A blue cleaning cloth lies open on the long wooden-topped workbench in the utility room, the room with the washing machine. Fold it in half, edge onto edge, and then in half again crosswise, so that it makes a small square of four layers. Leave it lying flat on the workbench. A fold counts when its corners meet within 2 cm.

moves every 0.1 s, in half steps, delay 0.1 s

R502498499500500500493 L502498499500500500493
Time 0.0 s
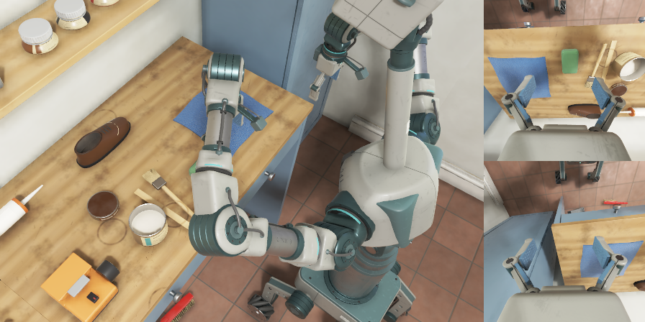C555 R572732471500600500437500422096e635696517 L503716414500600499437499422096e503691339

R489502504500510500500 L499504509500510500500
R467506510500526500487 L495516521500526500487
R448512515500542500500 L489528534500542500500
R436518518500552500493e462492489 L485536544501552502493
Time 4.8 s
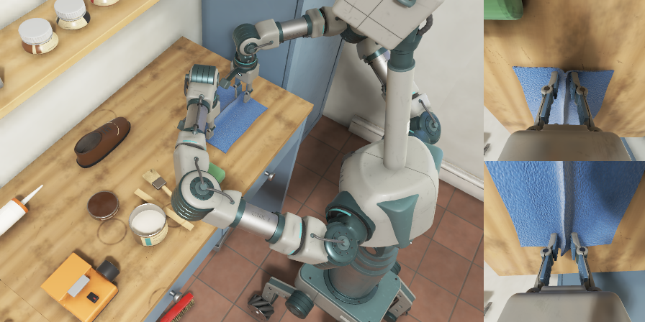C555 R516760488500600499420500559018e595700504 L490761452500600501420499560017e489715371

R502484506502500499493 L497482499500500500494
R497458508502500499495 L494456502500500500495
R490424512505500509500 L486424509505500509500e516466509
R479406519513500517500 L478406515511500517500e521456511
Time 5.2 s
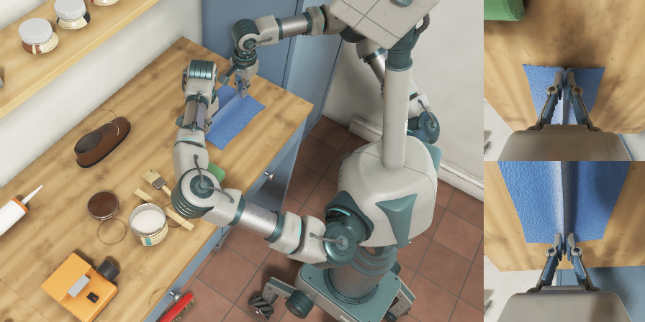C555 R515755489499600500419499559005e596699503 L488755453500600501420499559006e490714371

R465408531517500523500 L463408527516500524500e521462511
R453428539520500525490 L450426536519500527490
R466458530515500516500 L463456527513500518500
R490484512507500508500 L486484508
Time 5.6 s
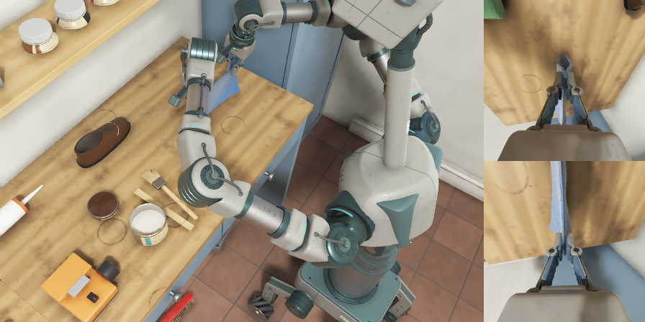C555 R507738495484598512421480558005e596693498 L480738459484598512421480558005e494705373

hold
hold
hold
R503496503
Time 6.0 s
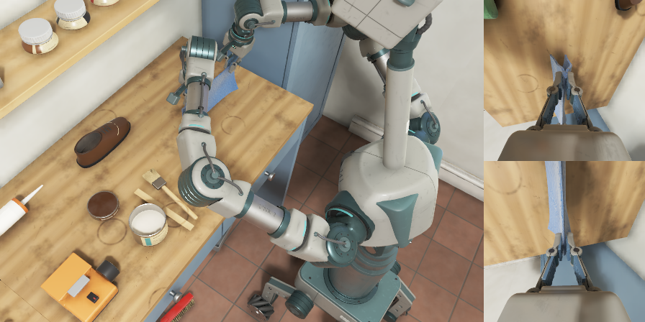C555 R506738495482597513421478557005e596693498 L479737459483598514422478558005e494705373

hold
hold
hold
R506498500 L503498497501498504500
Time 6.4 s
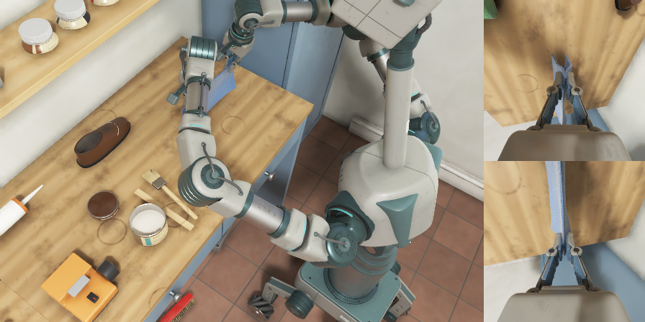C555 R506737496482597513421478557005e596693498 L479738459483598514422478558005e494705373

R518508491508502510500 L515508488507498512500
R532520482516502520500e549478516 L528520477512500519500
R543528473517500523500e560474516 L540528470517500523500
R549534471517500523500e555486522 L545534466518500525500
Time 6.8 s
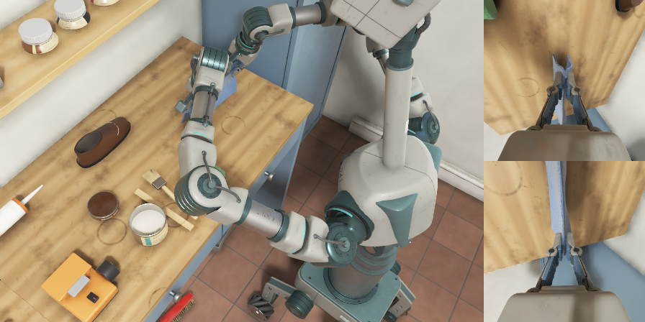C555 R510741493473594520424466556005e602690499 L483741456473594520424467556005e493705368

R549538471518500525500e544506532 L545538466518500525500
R546538470518500525500e532516533 L545538466518500525500
R546538470518500525500e523516528 L545538466517498523500
R548536469517500523500e513520523 L545536466517498523500
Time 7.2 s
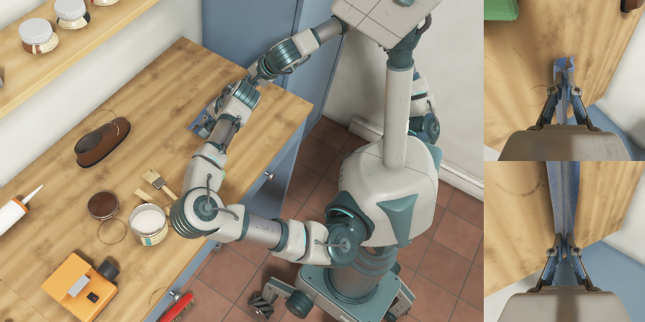C555 R519749486456584532432446550005e613689505 L492750449457584533433446550005e491707356

R546536470517502523500e506514515 L545538466516500524500
R543532473517502523517 L542534469515500522517
R530512482512500515500 L528514479509498514500
R517494489504500505522 L515496488502498506524
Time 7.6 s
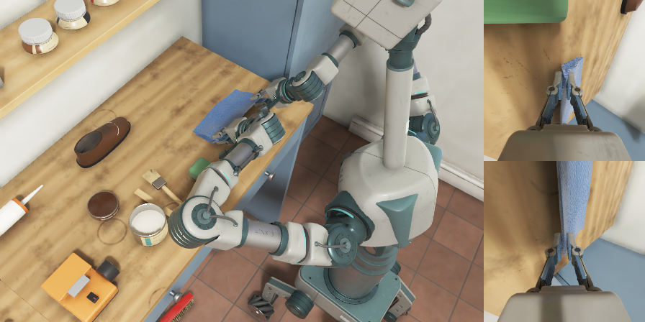C555 R528757479443572541442430542012e615690507 L501757443444572542442430543010e490709351

R509488495499502498500 L509488495e504490500
R511484494496502495500e500506506 L512484493496500495500
R520472486491500486500e508512514 L522472485491500486500
R532460482486498480500e515518522 L529460480485498478506
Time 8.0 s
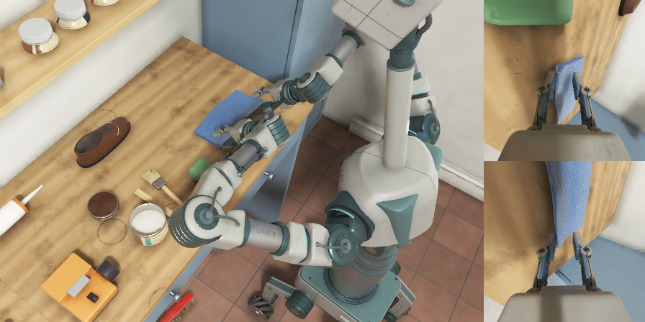C555 R530754478445573540441432544030e616690507 L503755441445573541441432543030e492707351

R534458494486484480500e531526531 L518460491485482478500
R530460512488472481500 L502468506488464481504
R530462523488464481500 L493474515489454483500
R531462525490460480500 L491474516490450480505
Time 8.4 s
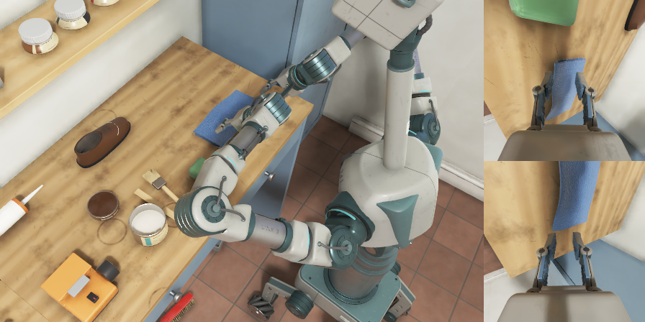C555 R537746478452584526426446540030e624693513 L505747440452584524424446537040e494701354

R533462524492458479500 L492476514494448479500
R534462521494458479500 L492478514496446478504e514486548
R532466522496458478500 L490482514498444477500e513490546
R533470524497456475500 L490482514500444478504e509496541
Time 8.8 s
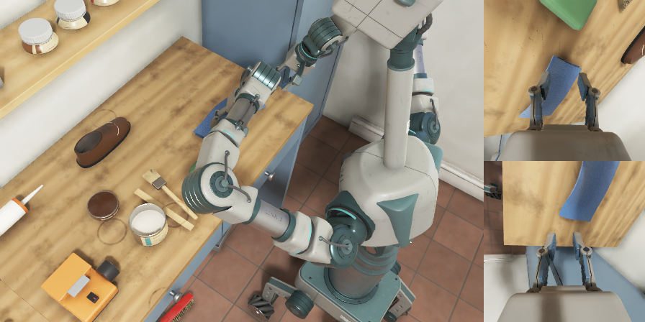C555 R543738483461592507410460516030e633699519 L503743444461592502408461505049e497697364

R533472524499456475500 L489488515502444478500e505502535
R534474523502456476500 L489490515506444476500
R534480523504456477500 L490494514509444478500
R533484524506456476500 L490498514510446481500
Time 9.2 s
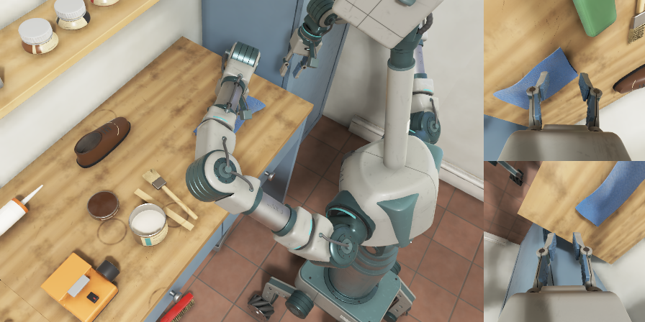C555 R551733489477597496404476485030e634702521 L501741447479598492409478464054e499697371

R532486522509458478500 L491500516513448482500
R529488521509460479500e483496496 L490502514513450482500
R529492521512464481500e488496496 L492504514513452484500
R526494518511468483500e489498498 L492506512515458488500
